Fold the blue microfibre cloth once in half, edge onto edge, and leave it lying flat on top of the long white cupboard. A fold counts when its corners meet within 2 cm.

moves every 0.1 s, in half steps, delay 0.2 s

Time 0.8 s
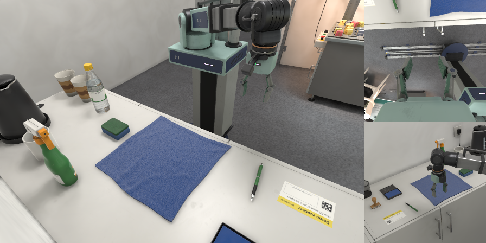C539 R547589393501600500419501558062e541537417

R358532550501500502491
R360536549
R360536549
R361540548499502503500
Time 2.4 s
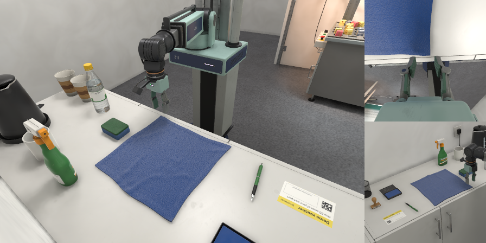C539 R471616419501600500420501560044e479560443

hold
R500504500
R497518499
R496538500501502502500
R496550500500504500500
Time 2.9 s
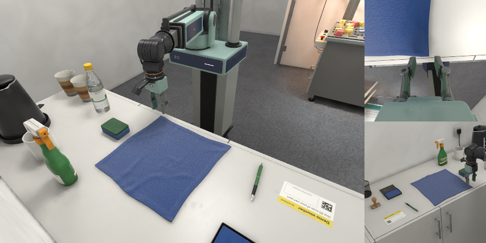C539 R471617419500600500420500560044e479561443

R496554500
R498548501500504500500
R500538500500502500489
R505524497
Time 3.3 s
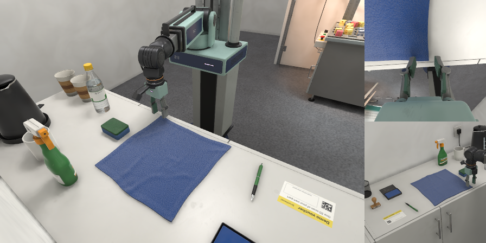C539 R470625420500600500421500561044e479567443

R508510493500500500478
R509510492
R508510491501500502490
R510510490
